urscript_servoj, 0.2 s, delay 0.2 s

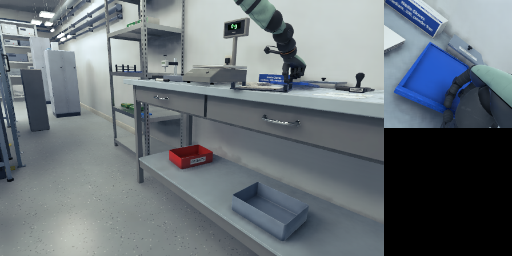R joints 32 19 43 -21 -23 -13, 501 -188 675, 8 1 -100, 100 -6 7, 0, tips 15 36 109, 21 52 109, 5 45 63, -12 42 56, -28 40 51. Torso joints 600. Base. Camera -480 -673 715, 62 74 -25, 77 -64 2
servoj([0.5587, 0.3314, 0.7490, -0.3660, -0.4041, -0.2315])
rq_move(255)
set_thumb([0.015, 0.036, 0.109])
set_index([0.021, 0.052, 0.109])
set_middle([0.005, 0.045, 0.063])
set_ring([-0.012, 0.042, 0.056])
set_little([-0.028, 0.040, 0.051])
set_torso([0.600])
set_base([0.000, 0.000, 0.0000])

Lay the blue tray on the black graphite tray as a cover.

servoj([0.4907, 0.3237, 0.9517, -0.2870, -0.7256, -0.1819])
set_thumb([0.019, 0.056, 0.097])
set_index([0.020, 0.034, 0.095])
set_middle([0.005, 0.044, 0.063])
set_ring([-0.012, 0.043, 0.055])
set_little([-0.027, 0.039, 0.051])
